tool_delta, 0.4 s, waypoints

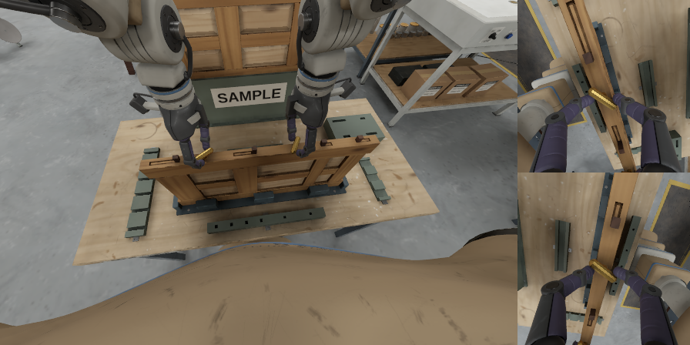R 89 325 256, 0 100 0, 31 0 -95, 28, tips 0 -23 146, 0 22 147. L -127 325 229, 0 100 0, 13 0 99, 27, tips 0 22 146, 0 -22 147. Base. Camera 611, 0 88 48, 100 0 0

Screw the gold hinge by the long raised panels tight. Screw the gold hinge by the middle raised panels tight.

R500500500500500591498t500500500i500500500 L500500500500500543499t500500500i500500500 B500500500
